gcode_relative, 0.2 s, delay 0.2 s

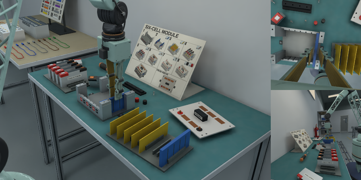R 217 -568 101, 0 0 -100, -100 -3 0, 26. Camera -680 3 668, 71 -53 -46, -60 -80 0

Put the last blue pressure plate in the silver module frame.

G91 G1 X-38.0 Y-0.1 Z10.2 A0.2 B0.2 C0.7 S35.2
